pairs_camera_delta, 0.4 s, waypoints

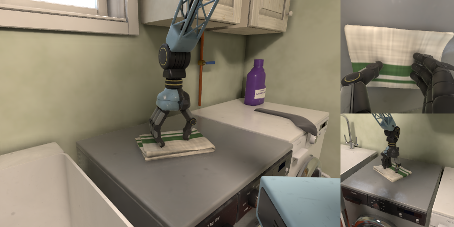R 9 82 753, -1 96 27, -95 7 -30, 76, tips 0 -50 176, 30 49 179, 0 49 179, -30 49 179. Camera 326, 0 -96 -28

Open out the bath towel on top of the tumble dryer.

position x=-64 y=+9 z=-27 rotation rx=-0.1 ry=-22.9 rz=-6.9 grip=-1 thumb thumb_x=+0 thumb_y=-1 thumb_z=-1 index index_x=+0 index_y=+0 index_z=-1 middle middle_x=+0 middle_y=+0 middle_z=-1 ring ring_x=+0 ring_y=+0 ring_z=-1
